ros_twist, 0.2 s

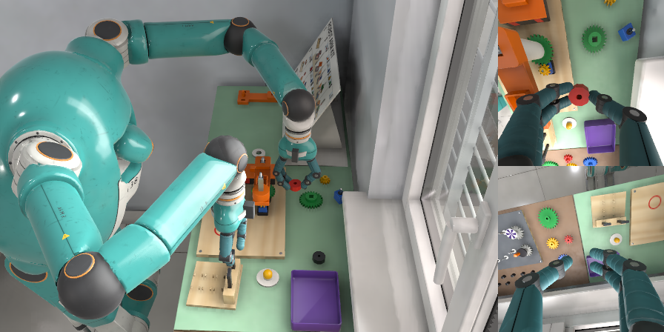R 397 -270 262, 0 0 -100, 13 99 0, 25, tips 0 -21 145, 12 21 146, -12 21 146. L 525 64 142, 0 1 -100, 99 -17 0, 22, tips 0 19 144, 12 -20 146, -12 -20 146. Base. Camera 494 -1020 1114, -6 76 -65, 100 6 -3

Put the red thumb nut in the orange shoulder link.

right_twist: {linear: {x: 0.000, y: 0.000, z: 0.000}, angular: {x: 0.00, y: 0.00, z: 0.00}}
right_gripper: {position: 0.025}
right_thumb: {thumb_x: 0.000, thumb_y: 0.000, thumb_z: 0.000}
right_index: {index_x: 0.000, index_y: 0.000, index_z: 0.000}
right_middle: {middle_x: 0.000, middle_y: 0.000, middle_z: 0.000}
left_twist: {linear: {x: -0.114, y: 0.097, z: 0.084}, angular: {x: 0.03, y: 0.01, z: 1.59}}
left_gripper: {position: 0.007}
left_thumb: {thumb_x: 0.000, thumb_y: 0.000, thumb_z: 0.000}
left_index: {index_x: 0.000, index_y: 0.000, index_z: 0.000}
left_middle: {middle_x: 0.000, middle_y: 0.000, middle_z: 0.000}
cmd_vel: {linear: {x: 0.000, y: 0.000}, angular: {z: 0.00}}
